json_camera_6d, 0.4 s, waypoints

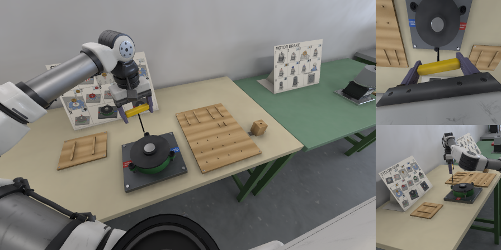R -175 -39 535, 0 70 72, -81 42 -41, 84. Base. Camera 535, 0 -70 -72
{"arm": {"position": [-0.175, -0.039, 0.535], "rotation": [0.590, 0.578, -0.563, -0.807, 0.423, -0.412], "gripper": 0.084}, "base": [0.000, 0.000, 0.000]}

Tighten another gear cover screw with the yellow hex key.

{"arm": {"position": [-0.178, -0.021, 0.517], "rotation": [0.994, 0.080, -0.075, -0.109, 0.711, -0.695], "gripper": 0.074}, "base": [0.000, -0.001, 0.000]}
